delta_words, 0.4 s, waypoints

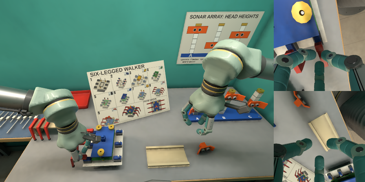R 206 377 293, 0 100 0, -84 0 -55, 31, tips 0 -23 147, 20 11 147, -20 12 147. L -213 492 252, -2 100 -4, 28 -3 -96, 13, tips 0 12 147, 13 -8 147, -13 -7 147. Base. Head -13 38. Camera 602, 0 62 79, 100 0 0

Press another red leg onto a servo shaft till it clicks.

R right 0 close 1t500500500i500500500m500500500 L right 13 down 2 near 3 tipaway 2 ccw 16 tipright 1 close 13t500493500i494504500m507504500 B500500500 E500500
